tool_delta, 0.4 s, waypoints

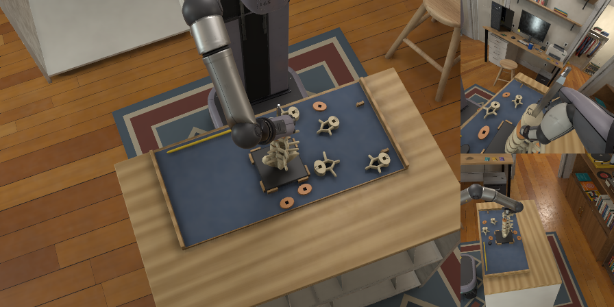R 19 1425 756, -9 92 39, 98 1 22, 25, tips 12 14 104, 12 65 105, 6 38 52, -9 37 47. Base. Camera 2475, -7 90 43, 100 7 0

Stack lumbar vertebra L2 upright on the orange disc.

R488500526500500500485t502520496i503479495m500500500r500500500 B500500500
